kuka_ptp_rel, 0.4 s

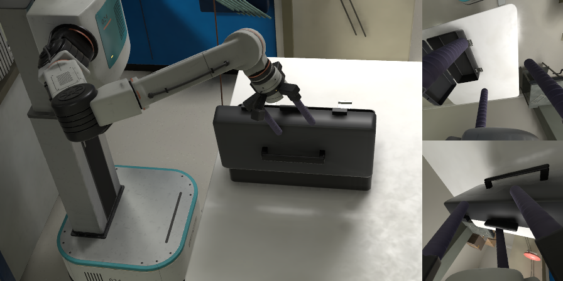R joints 126 60 66 94 71 86 69, 708 -355 333, 45 6 -89, -78 -47 -42, 88. L joints 160 11 30 81 14 -104 60, 580 124 482, 0 0 -100, 0 100 0, 116. Torso joints 730. Camera 876 -1613 1506, -21 69 -69, 98 19 -11

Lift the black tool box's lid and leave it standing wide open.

R: PTP_REL {A1 -1.63, A2 3.39, A3 1.14, A4 -2.14, A5 4.59, A6 -1.95, A7 -3.86}
